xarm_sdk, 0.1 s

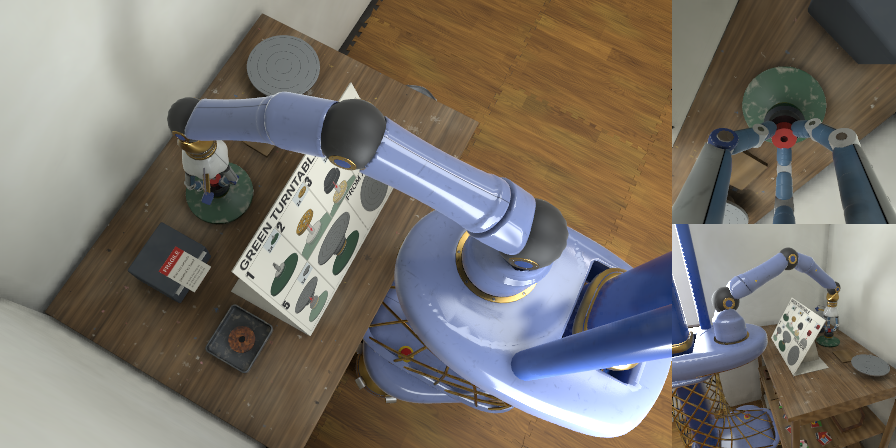R 639 94 90, 0 0 -100, 99 12 0, 21, tips 0 -18 146, 16 9 145, -16 10 146. Base. Camera 228 406 1231, 12 -29 -95, -88 -48 4
arm.set_servo_cartesian([638.7, 93.9, 89.6, -179.8, -0.2, 97.0])
arm.set_gripper_position(128)
arm.move_thumb(0.0, -18.2, 146.1)
arm.move_index(16.4, 8.9, 145.3)
arm.move_middle(-16.4, 9.9, 145.9)
base.move(0.0, 0.0, 0.0)

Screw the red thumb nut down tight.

arm.set_servo_cartesian([639.0, 93.9, 90.3, -180.2, 0.1, 69.6])
arm.set_gripper_position(39)
arm.move_thumb(0.0, -4.0, 139.3)
arm.move_index(-1.5, 0.0, 135.2)
arm.move_middle(1.2, -1.6, 135.5)
